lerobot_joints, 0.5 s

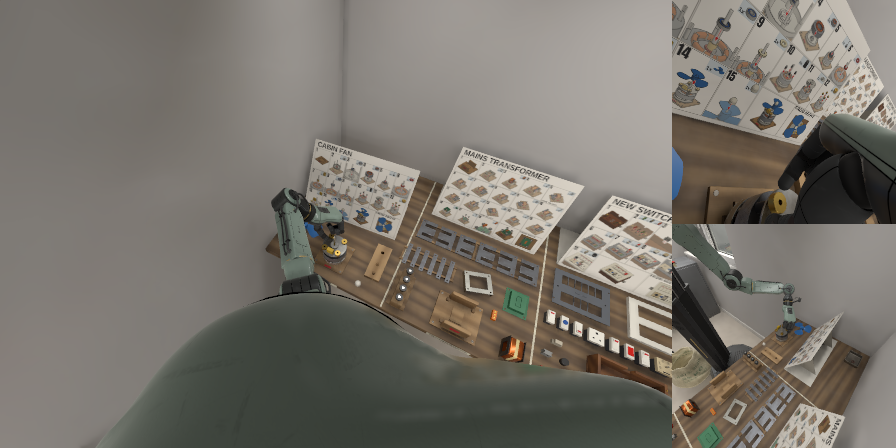R joints 3 26 57 -41 -90 75, 607 -163 105, -26 -8 -96, 17 -99 3, 15, tips 18 32 148, 20 81 150, 9 52 83, -13 50 75. Torso joints 834. Base. Head -17 57. Camera 97 -21 1001, 52 -16 -84, -30 -95 0
{"j1.pos": 2.9, "j2.pos": 26.3, "j3.pos": 57.4, "j4.pos": -41.1, "j5.pos": -89.7, "j6.pos": 74.7, "grip.pos": 13, "thumb_x.pos": 17.7, "thumb_y.pos": 32.1, "thumb_z.pos": 147.9, "index_x.pos": 20.1, "index_y.pos": 80.9, "index_z.pos": 150.0, "middle_x.pos": 8.5, "middle_y.pos": 52.2, "middle_z.pos": 83.3, "ring_x.pos": -13.3, "ring_y.pos": 49.9, "ring_z.pos": 75.1, "t1.pos": 834.2, "forward.pos": 0.0, "left.pos": 0.0, "turn_left.pos": 0.0, "pan.pos": -17.3, "tilt.pos": 57.3}

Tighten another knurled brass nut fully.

{"j1.pos": 4.6, "j2.pos": 13.4, "j3.pos": 76.9, "j4.pos": -37.9, "j5.pos": -71.9, "j6.pos": 43.4, "grip.pos": 13, "thumb_x.pos": 19.0, "thumb_y.pos": 31.3, "thumb_z.pos": 149.5, "index_x.pos": 20.5, "index_y.pos": 78.4, "index_z.pos": 150.3, "middle_x.pos": 7.7, "middle_y.pos": 52.1, "middle_z.pos": 88.7, "ring_x.pos": -13.3, "ring_y.pos": 48.4, "ring_z.pos": 79.8, "t1.pos": 834.2, "forward.pos": -0.1, "left.pos": 0.0, "turn_left.pos": 0.0, "pan.pos": -17.4, "tilt.pos": 57.3}
